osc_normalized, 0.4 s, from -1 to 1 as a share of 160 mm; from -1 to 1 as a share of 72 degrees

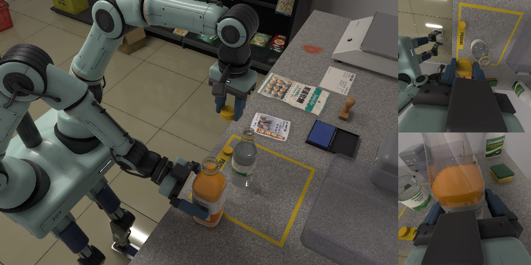R 483 86 91, 94 13 -31, 14 -99 0, 94. L 446 236 250, 0 -1 -100, 100 -6 0, 39. Camera 668 -279 793, -34 57 -75, 86 51 0

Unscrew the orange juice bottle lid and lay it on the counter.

[-0.292, -0.037, 0.002, 0.000, 0.000, 0.000, -1.00, 0.071, 0.451, -0.486, 0.000, -0.004, -0.324, 0.38]
